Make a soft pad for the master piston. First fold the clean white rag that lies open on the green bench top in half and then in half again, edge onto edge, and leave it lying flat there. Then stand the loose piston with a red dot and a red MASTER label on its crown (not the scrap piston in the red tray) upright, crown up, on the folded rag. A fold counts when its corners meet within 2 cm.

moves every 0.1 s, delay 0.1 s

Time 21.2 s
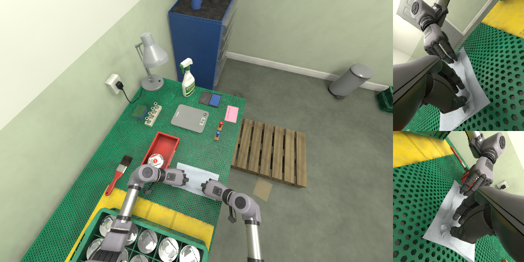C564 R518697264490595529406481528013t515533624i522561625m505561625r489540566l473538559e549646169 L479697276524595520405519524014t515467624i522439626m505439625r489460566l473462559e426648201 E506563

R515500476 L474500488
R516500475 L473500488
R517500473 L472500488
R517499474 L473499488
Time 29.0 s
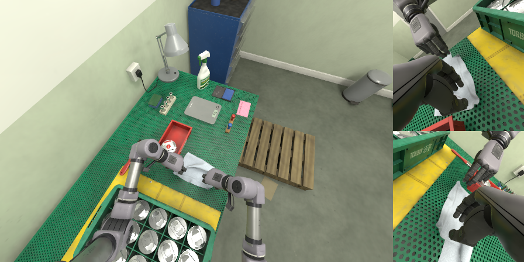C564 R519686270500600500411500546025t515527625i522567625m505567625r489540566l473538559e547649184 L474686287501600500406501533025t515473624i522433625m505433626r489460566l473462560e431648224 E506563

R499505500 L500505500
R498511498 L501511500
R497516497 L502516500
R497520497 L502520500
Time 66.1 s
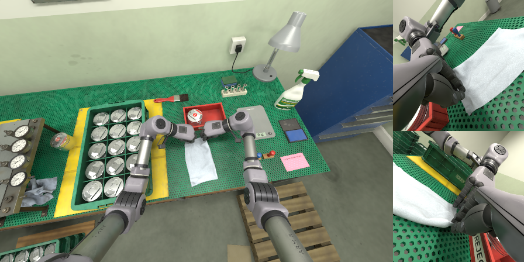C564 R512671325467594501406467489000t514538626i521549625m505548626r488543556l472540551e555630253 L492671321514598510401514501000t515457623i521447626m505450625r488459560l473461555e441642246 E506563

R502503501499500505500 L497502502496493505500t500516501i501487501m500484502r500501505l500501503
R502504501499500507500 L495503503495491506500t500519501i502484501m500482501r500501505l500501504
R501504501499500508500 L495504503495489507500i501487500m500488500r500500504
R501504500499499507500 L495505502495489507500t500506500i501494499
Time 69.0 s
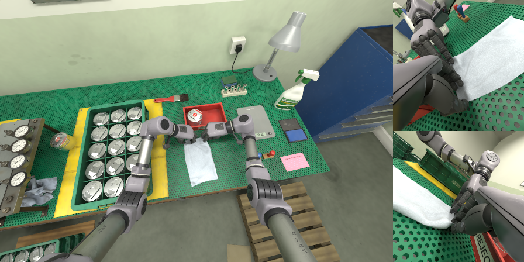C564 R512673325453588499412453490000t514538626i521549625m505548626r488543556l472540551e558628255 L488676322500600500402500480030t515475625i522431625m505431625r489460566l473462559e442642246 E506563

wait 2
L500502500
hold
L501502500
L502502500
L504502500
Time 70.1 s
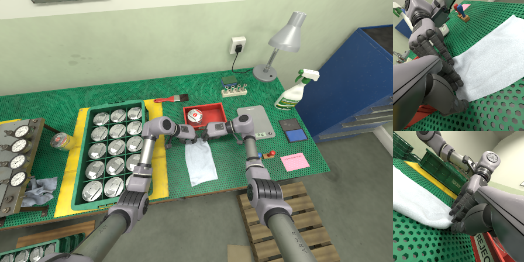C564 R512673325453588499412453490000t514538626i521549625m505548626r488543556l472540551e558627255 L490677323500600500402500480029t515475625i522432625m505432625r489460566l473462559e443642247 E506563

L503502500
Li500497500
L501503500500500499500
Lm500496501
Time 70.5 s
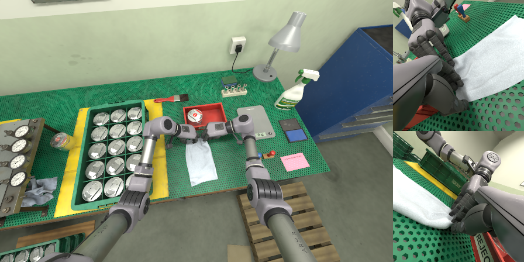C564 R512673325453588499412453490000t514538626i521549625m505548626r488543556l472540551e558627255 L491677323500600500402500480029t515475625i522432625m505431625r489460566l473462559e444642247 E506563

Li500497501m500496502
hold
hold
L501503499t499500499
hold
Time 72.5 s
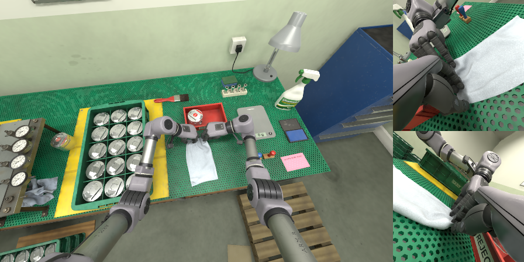C564 R512673325453588499412453490000t514538626i521549625m505548626r488543556l472540551e558627255 L492677323501600501402501480024t515478626i522439626m505439625r489460566l473462559e445642247 E506563

L505505500t500488499i499506500m500505500
L505505499t500486498i499507499m500505500
L505506499t500485498i499507499m500505500
L505506499t500484498i499506499m500505500
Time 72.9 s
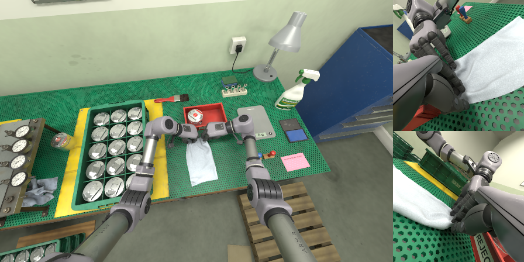C564 R512673325453588499412453490000t514538626i521549625m505548626r488543556l472540551e558628255 L493677323502600501402502480016t514476626i521447625m505445625r489460566l473462559e446641247 E506563

Li500505499m500505500
Lt501484498m500506500
L504504499t501483498
L503501498502501496500t501483498
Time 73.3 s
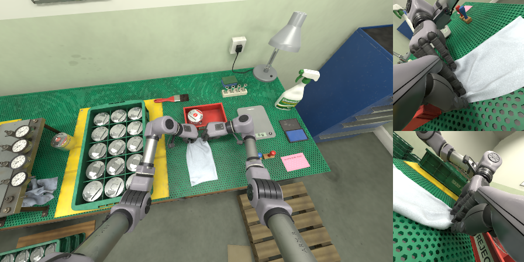C564 R512673325453588499412453490000t514538626i521549625m505548626r488543556l472540551e558627255 L493677324502600501402502480007t514473627i520452624m505451626r489460566l473462559e446641247 E506563

L502497496503501495500t501487497i500501500m500502499
L500493496504500495500t503473491i499511496m500510495r500500498l500500499
L499491496504500495500t505462482i499518492m500517489r500500497l500500497
L497493495502500496500t506457476i498522489m500521486
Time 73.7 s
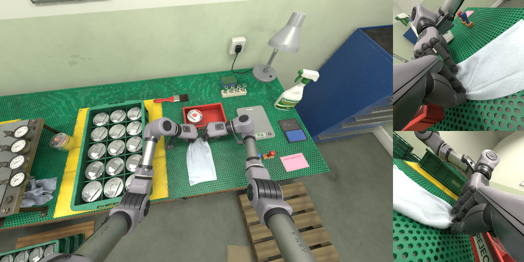C564 R512673325453588499412453490000t514538626i521549625m505548626r488543556l472540551e557628255 L495674323508600506402509481000t515465626i521450625m505452626r489460565l473463559e445643245 E506563

L496497494501500497500r500500497
Lt506457477m500520487r500500497l500500498
Ll500500498
Lr500500497l500500498
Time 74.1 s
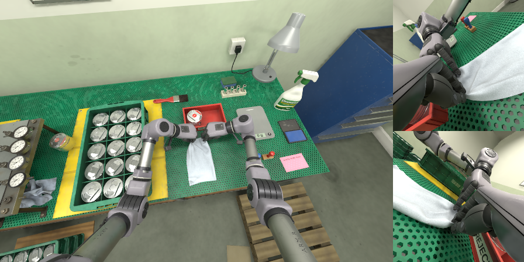C564 R512673325453588499412453490000t514538626i521549625m505548626r488543556l472540551e557628255 L495672323512599508403513482000t514464625i521451625m505452626r489460561l473462555e443643243 E506563

Ll500499498
Lr500499497l500499498
Ll500499498
Lr500499498l500499498
Lr500499498
Ll500499499
Lr500499499l500499499
Lr500499499
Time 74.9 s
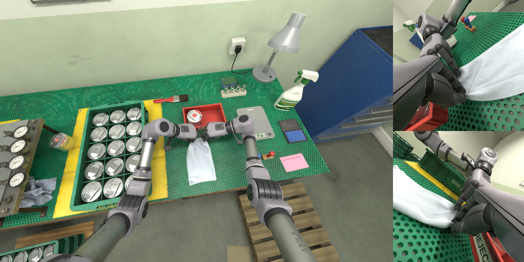C564 R512673325453588499412453490000t514538626i521549625m505548626r488543556l472540551e557628255 L495671323512599508403513482000t514464625i521451625m505452626r488458556l472460551e443643243 E506563

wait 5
R498498497 L496502495
R498492497e500491501 L496496495e499493498
R498485498e500482502 L496488496e499484498
R498482499e500478502 L498482499e500480499
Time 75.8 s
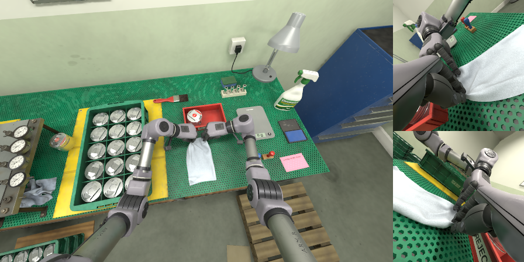C564 R512672325453588499412453490000t514538626i521549625m505548626r488543556l472540551e557628255 L494672322511599507403513481000t514464625i521451625m505452626r488457555l472460551e443643243 E506563

R501487502e500484501 L501486502e500485500
R501494500
hold
hold
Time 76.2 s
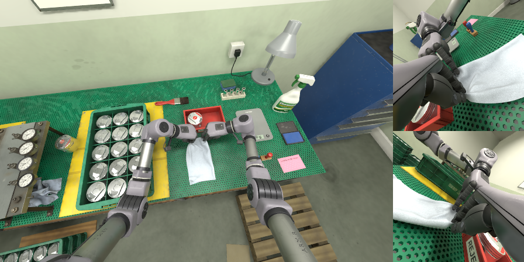C564 R512673325453588499412453490000t514538626i521549625m505548626r488543556l472540551e558627255 L494672322511599507403512481000t514464625i521451625m505452626r488457555l472460551e443643243 E506563

hold
hold
hold
R500500499502500501500 L500499498503500501500
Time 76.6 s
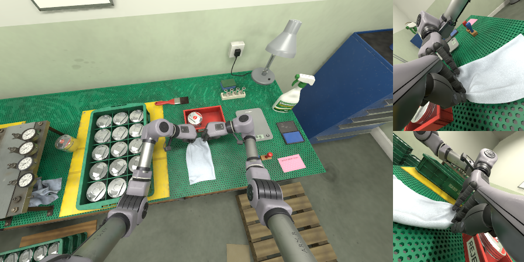C564 R512673325453588499412453490000t514538626i521549625m505548626r488543556l472540551e558628255 L494672322511599507403512481000t514464625i521451625m505452626r488457555l472460551e443643243 E506563

R500498498506500501500 L501498497507500501500
R501497497510500500500 L502497496511500501500
R501496495513500500500 L502497494513500502500
R502495495515501501500 L502495494515500502500
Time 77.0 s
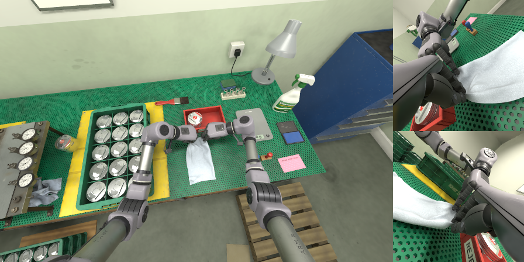C564 R512672325452588506413454486000t514538626i521549625m505548626r488543556l472540551e557631252 L494671322510598516402513482000t514464625i521451625m505452626r488457555l472460551e443645239 E506563

R502495495516501501500 L502495494516501502500
R501496495514500501500 L501496495515501502500
R500496496512500501500 L501496496513500501500
R500497498509500500500 L501497497510500501500
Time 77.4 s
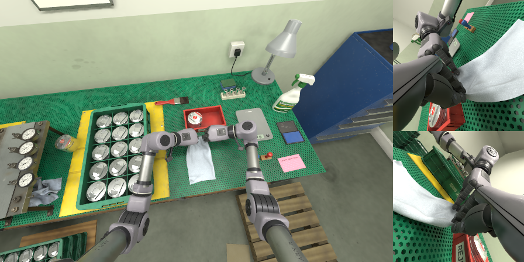C564 R513669323452584525413457477000t514538626i521549625m505548626r488543556l472540551e557637243 L495669320507593537402513486000t514464625i521451625m505452626r488457555l472460551e445648229 E506563

R501498499506500500500 L501499498507500501500
R501499499504500500500
R500500500 L500500500
hold
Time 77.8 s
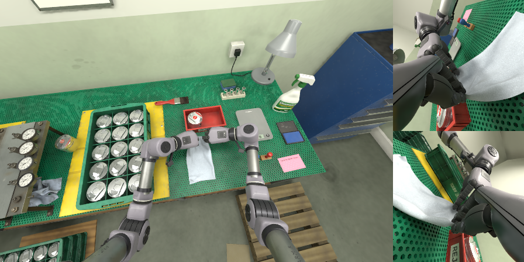C564 R513668323452581533413459473000t514539626i521549625m505548626r488543556l472540551e557639239 L495668319506588547402514487000t514464625i521451625m505452626r488457555l472460551e446649224 E506563

hold
hold
L500500500
hold
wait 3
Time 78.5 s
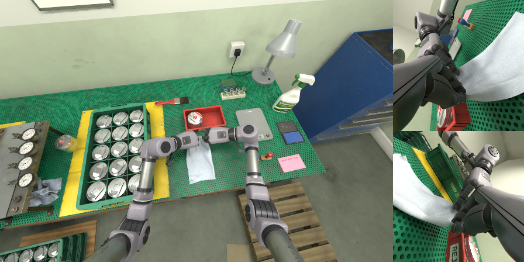C564 R513668323452581534413459473000t514539626i521549625m505548626r488543556l472540551e557639239 L495668319506588547402514487000t514464625i521451625m505452626r488457555l472460551e446649224 E506563

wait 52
B496499500
B484496500
B469492500
B456488500
B447485500
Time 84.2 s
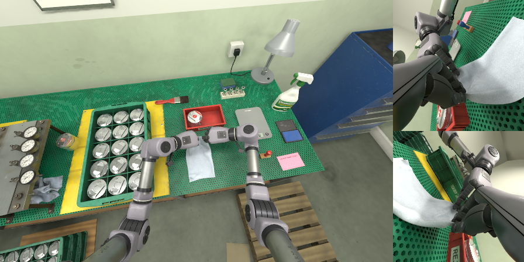C564 R513668323452581534413459472000t514539626i521549625m505548626r488543556l472540551e557639239 L495668320506588547402514487000t514464625i521451625m505452626r488457555l472460551e446649224 E506563

B443484500
B445485500
B451486500
B462489500
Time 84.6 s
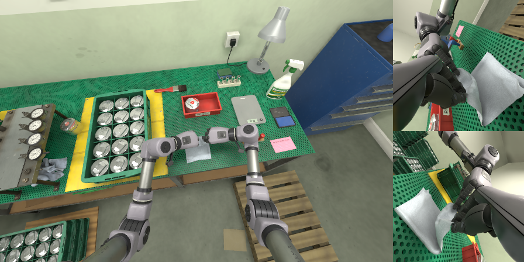C564 R513668323452581534413459473000t514539626i521549625m505548626r488543556l472540551e557639239 L495668319506588547402514487000t514464625i521451625m505452626r488457555l472460551e446649224 E506563

B477494500
hold
hold
hold
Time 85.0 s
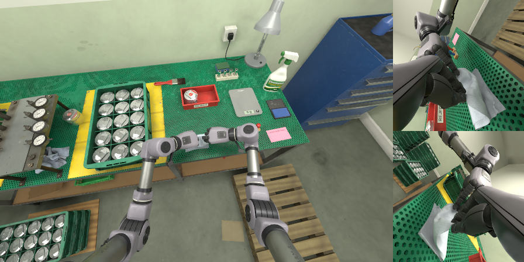C564 R513669322452581534413459473000t514539626i521549625m505548626r488543556l472540551e557639240 L495668319506588547402514487000t514464625i521451625m505452626r488457555l472460551e446649225 E506563

hold
hold
hold
hold
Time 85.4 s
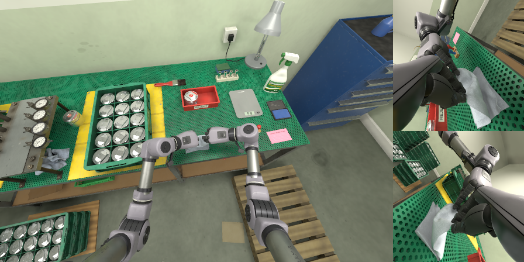C564 R513669323452581534413459473000t514539626i521549625m505548626r488543556l472540551e557639239 L495668319506588547402514487000t514464625i521451625m505452626r488457555l472460551e446649224 E506563

hold
hold
hold
hold
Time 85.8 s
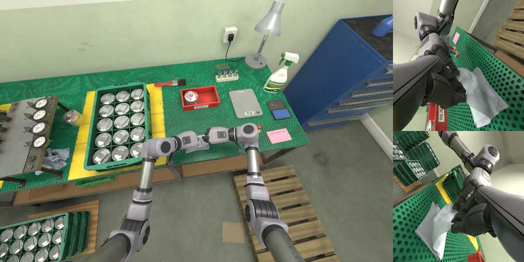C564 R513668323452581534413459473000t514539626i521549625m505548626r488543556l472540551e557639239 L495668319506588547402514487000t514464625i521451625m505452626r488457555l472460551e446649224 E506563

hold
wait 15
R500502499503500500500 L500502499503500500500
R500503498507501500500 L500504499507501500500
R500506497511501501500 L499506497511501501500
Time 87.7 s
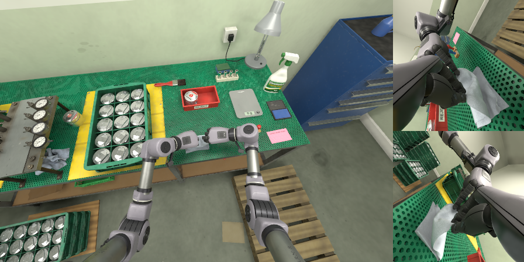C564 R513669323452580535413460472000t514539626i521550625m505548626r488543556l472540551e557640239 L495668319506587548402514488000t514464625i521451625m505452626r488457555l472460551e446649223 E506563

R499508497514501501500 L499508497514501501500
R499509497517502501500 L500510497517501501500
R499510496518502501500 L500511497518502501500
R500510496519502501500 L499511496518502501500
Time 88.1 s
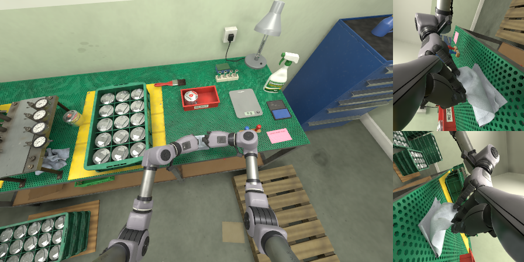C564 R513671323451572550413464466000t514539626i521550625m505548626r488543556l472540551e556643232 L495671319506577563401515492000t514464625i521451625m505452626r488457555l472460551e446650215 E506563

R499510497519502501500 L499511497519502501500
R499511497519502501500 L499512498519501501500
R499512496518502501500 L500512497518501501500
R500514495516502501500 L500514496516501502500
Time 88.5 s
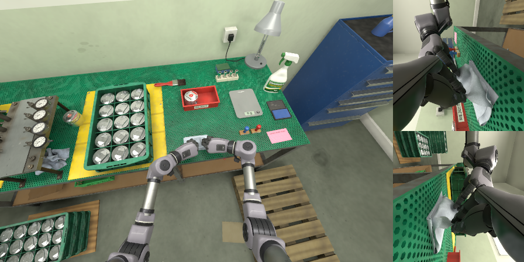C564 R512675322452555569412473460000t514539626i521550625m505548626r488543556l472540551e554646224 L495675319508558581401515499000t514464625i521451625m505452626r488457555l472460551e448650205 E506563

R500513495513502501500 L500514496514501502500
R500511496510502500500 L499511497511501502500
R499507498507502500500 L499508498507500501500
R499504499 L500503499504500501500
